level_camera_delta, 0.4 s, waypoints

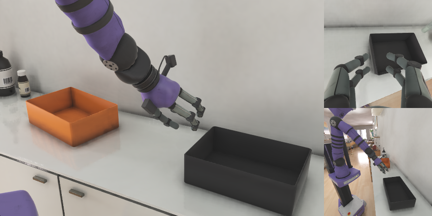R 53 368 778, 56 75 35, 73 -24 -64, 40, tips 18 -28 147, 18 28 147, -18 28 147, -18 -28 147. Camera 1362, -1 40 92, 100 1 0

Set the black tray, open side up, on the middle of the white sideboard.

R509515504500501500500t500499500i500500500m500500500r500500500
